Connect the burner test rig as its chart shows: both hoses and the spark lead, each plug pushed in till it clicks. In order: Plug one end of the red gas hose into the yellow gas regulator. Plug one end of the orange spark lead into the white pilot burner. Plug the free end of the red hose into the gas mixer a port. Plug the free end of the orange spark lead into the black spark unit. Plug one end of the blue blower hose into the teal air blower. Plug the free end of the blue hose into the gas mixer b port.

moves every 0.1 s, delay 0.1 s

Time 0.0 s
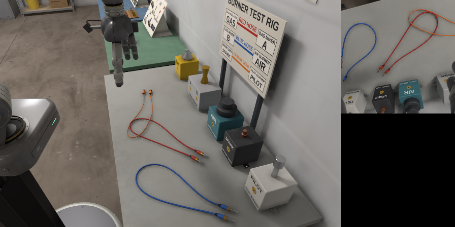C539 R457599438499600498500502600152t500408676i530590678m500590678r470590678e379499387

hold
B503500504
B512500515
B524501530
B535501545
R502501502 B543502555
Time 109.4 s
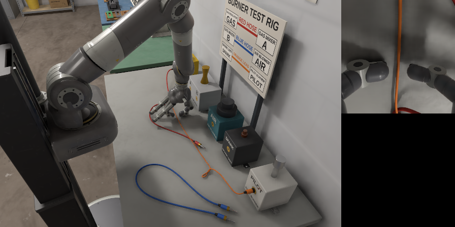C539 R506699487490599496405489471022t500476657i530625657m500522660r470625657e499546439

hold
hold
R498502500t500503501m500495500
hold
R498502501t500503501m500495500
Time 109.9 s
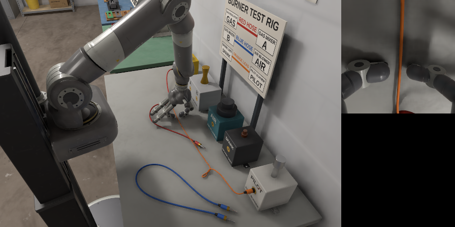C539 R506699487490599497405490471016t500479657i530625657m500519660r470625657e499546439

Rt500503501m500495500
Rm500495500
Rt500502501m500495500
Rt500503501m500495500
Rt500503501m500495500
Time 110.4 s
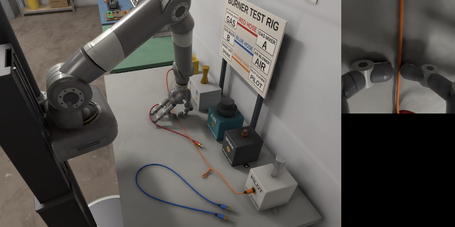C539 R506700488490599497405490471006t500482657i530625657m500512660r470625657e499547439

Rt500503501m500495500
Rt500503501m500495500
Rt500504501m500495500
Rm500495500
Rt500504500
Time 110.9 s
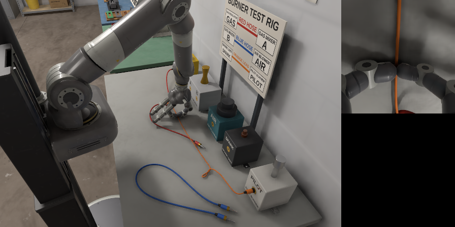C539 R506699488490599497405490471000t500486658i530625657m500507661r470625657e499547439

R498501499t500503498m500494496r500499501
R498495498t500509495i500497503m500484490r500496503
R499486497500500500500t500515490i500493506m500475481r500493506
R499473495500500499500t500519487i500491508m500470475r500492506
R497465493i500492506m500470476r500492506
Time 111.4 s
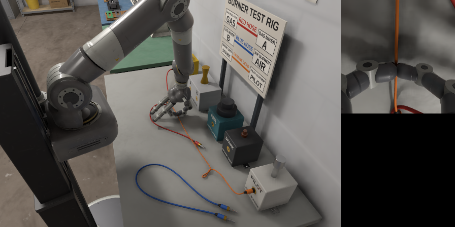C539 R505693486491600497405491471000t500487658i530619662m500506661r470619662e497541436

R493461490i500492506r500492506
R490461487500500500500t500519487i500494505r500492505
R488461484r500492505
R486462481i500499500r500492505
R484464480i500498501r500492505
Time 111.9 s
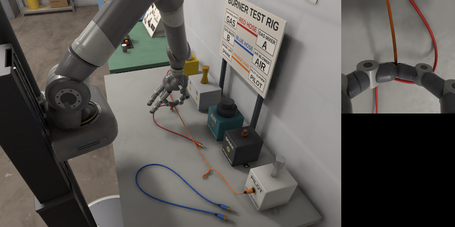C539 R500671479492600497405492471000t500487658i530608670m500506661r470606670e485523424

R483467480i500495503m500470476r500492505
R485474482i500494503r500493504
R489481486i500495503
R495490493i500496502r500498501
Ri500496502r500499500
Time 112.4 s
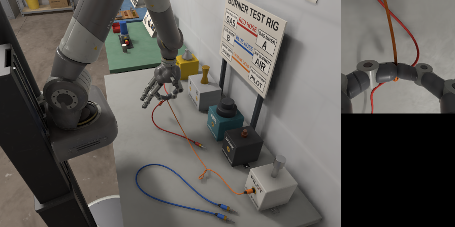C539 R493658471492600497405492471000t500487658i530602673m500506661r470598675e473513415

Ri500497501
Ri500497501r500499500
Ri500497501r500498501
Ri500496501
Ri500497501
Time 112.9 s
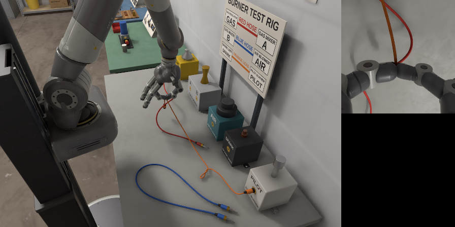C539 R493659471491600497405491471000t500487658i530596676m500506661r470596676e473513415

Rr500499500
hold
hold
hold
hold
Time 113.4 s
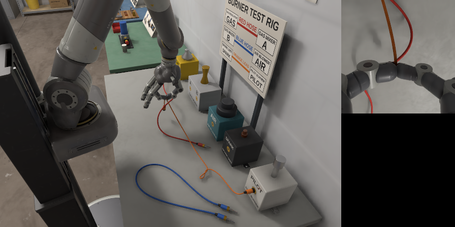C539 R493659471491600497405491471000t500487658i530594676m500506661r470594676e473513415

hold
hold
hold
hold
hold
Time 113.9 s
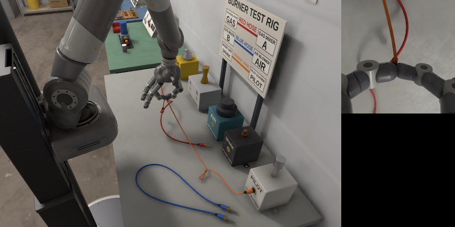C539 R493659471491600497405491471000t500487658i530594676m500506661r470594676e473513415

hold
hold
hold
hold
hold
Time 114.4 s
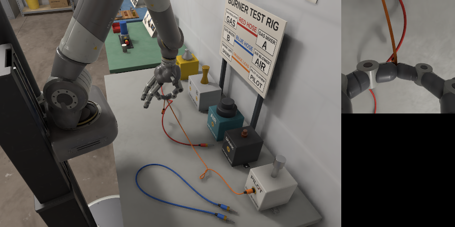C539 R493659471491600497405491471000t500487658i530594676m500506661r470594676e473513415

hold
hold
hold
hold
hold
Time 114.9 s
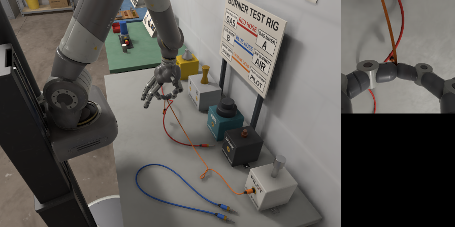C539 R493659471491600497405491471000t500487658i530594676m500506661r470594676e473513415

hold
hold
hold
hold
hold
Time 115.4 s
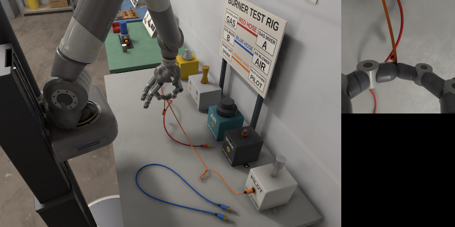C539 R493659471491600497405491471000t500487658i530594676m500506661r470594676e473513415

hold
hold
hold
hold
hold
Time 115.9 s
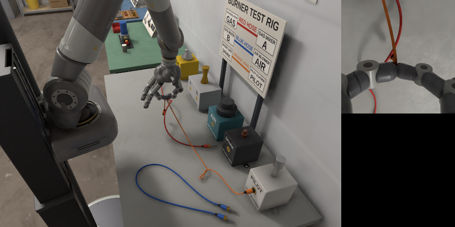C539 R493659471491600497405491471000t500487658i530594676m500506661r470594676e473513415

hold
hold
hold
hold
hold
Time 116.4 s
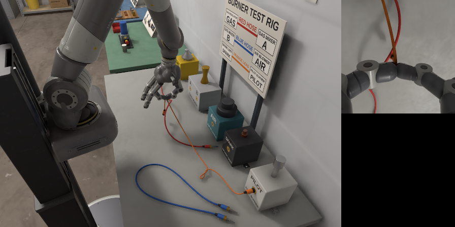C539 R493659471491600497405491471000t500487658i530594676m500506661r470594676e473513415

hold
hold
hold
hold
hold
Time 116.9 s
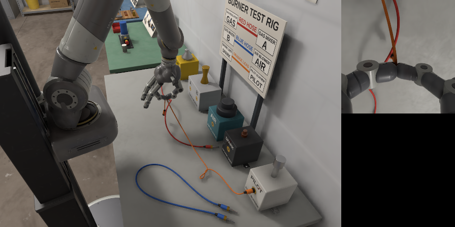C539 R493659471491600497405491471000t500487658i530594676m500506661r470594676e473513415

hold
hold
hold
hold
hold
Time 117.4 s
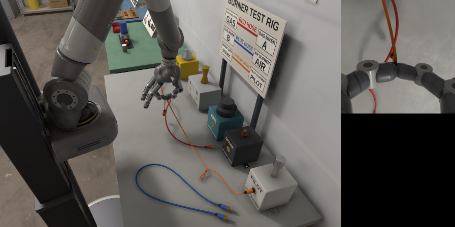C539 R493659471491600497405491471000t500487658i530594676m500506661r470594676e473513415

hold
hold
hold
hold
hold
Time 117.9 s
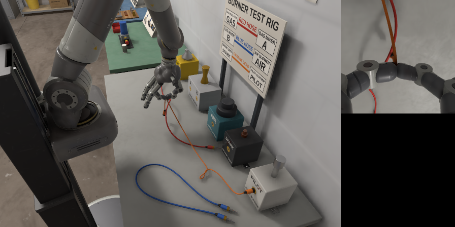C539 R493659471491600497405491471000t500487658i530594676m500506661r470594676e473513415

hold
hold
hold
R497496493500502500500
R494492485500505500500
R493488474500508499500
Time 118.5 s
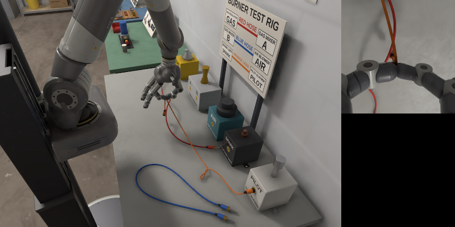C539 R492657469491600497404491473000t500487658i530594676m500506661r470594676e470511413

R496487465500509500500
R503489459500509500500e472486482
R512493455500508500500e478490484
R518497456500506501500e488495485
R520499460500504501500e496499486
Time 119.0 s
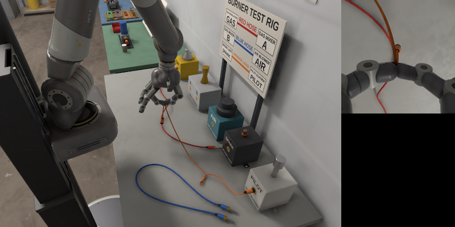C539 R493652448492600499401492489000t500487658i530594676m500506661r470595676e457504404

R515501467499503500500
R508501475499502500500
R502501487
R500500496
hold
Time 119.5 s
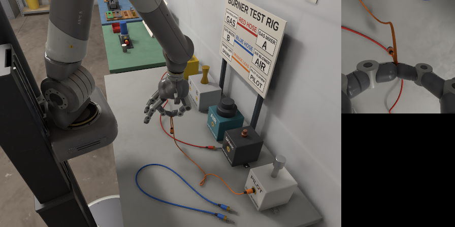C539 R498652434491600500401491493000t500487658i530594676m500506661r470595676e456504400

hold
hold
hold
hold
hold
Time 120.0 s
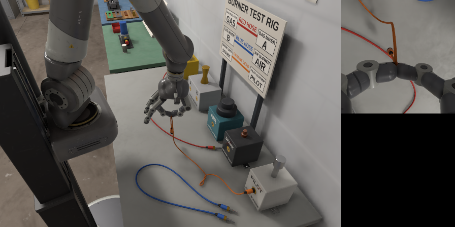C539 R498652434491600499401491493000t500487658i530594676m500506661r470595676e456504400

hold
hold
hold
hold
hold
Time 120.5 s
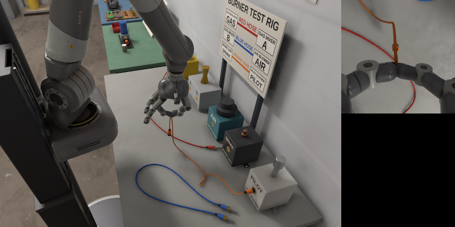C539 R498652434491600499401491493000t500487658i530594676m500506661r470595676e456504400

hold
hold
hold
hold
hold
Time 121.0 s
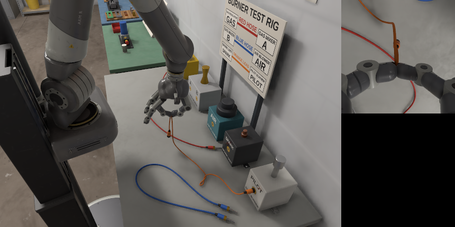C539 R498652434491600499401491493000t500487658i530594676m500506661r470595676e456504400

hold
hold
hold
hold
hold
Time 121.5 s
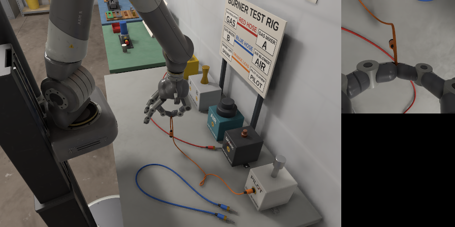C539 R498652434491600499401491493000t500487658i530594676m500506661r470595676e456504400

hold
hold
hold
hold
hold
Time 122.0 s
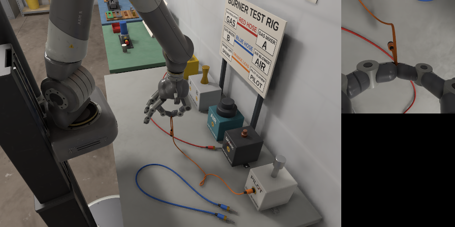C539 R498652434491600499401491493000t500487658i530594676m500506661r470595676e456504400

hold
hold
hold
hold
hold
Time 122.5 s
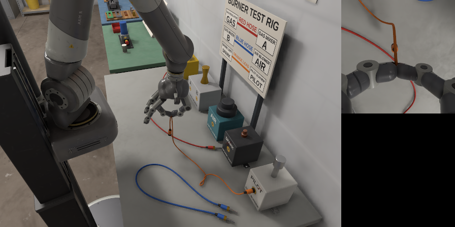C539 R498652434491600499401491493000t500487658i530594676m500506661r470595676e456504400

hold
hold
hold
hold
hold
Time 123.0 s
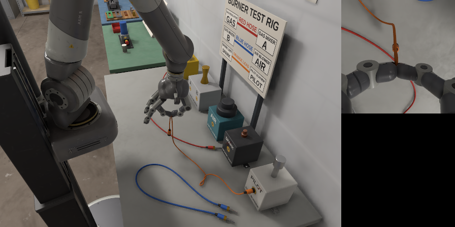C539 R498652434491600499401491493000t500487658i530594676m500506661r470595676e456504400

hold
hold
hold
hold
hold
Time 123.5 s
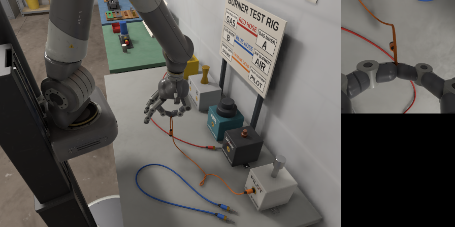C539 R498652434491600499401491493000t500487658i530594676m500506661r470595676e456504400

hold
hold
hold
hold
hold
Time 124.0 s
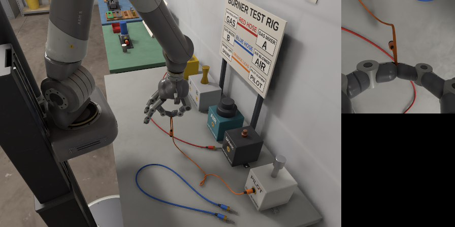C539 R498652434491600499401491493000t500487658i530594676m500506661r470595676e456504400

hold
hold
hold
hold
hold
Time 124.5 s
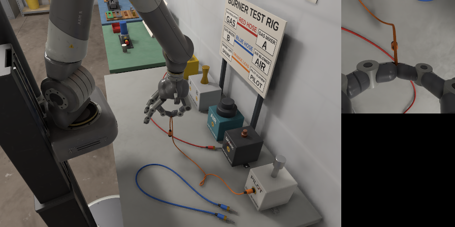C539 R498652434491600499401491493000t500487658i530594676m500506661r470595676e456504400

hold
hold
hold
hold
hold
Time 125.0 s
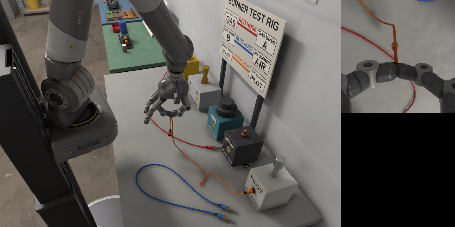C539 R498652434491600499401491493000t500487658i530594676m500506661r470595676e456504400

hold
hold
hold
hold
hold
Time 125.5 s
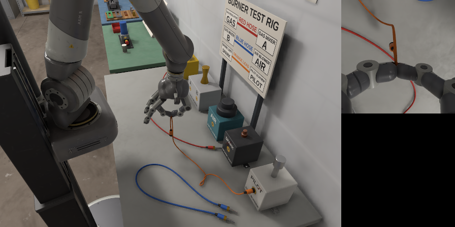C539 R498652434491600499401491493000t500487658i530594676m500506661r470595676e456504400

hold
hold
hold
hold
hold
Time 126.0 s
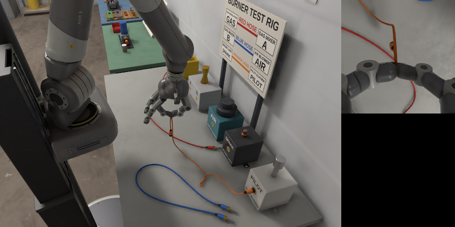C539 R498652434491600499401491493000t500487658i530594676m500506661r470595676e456504400

hold
hold
hold
hold
hold
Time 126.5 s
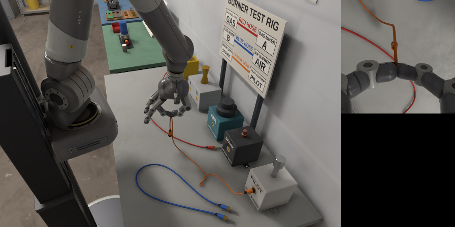C539 R498652434491600499401491493000t500487658i530594676m500506661r470595676e456504400

hold
hold
R501504507
R500509515500501500500
R494514522500502500500
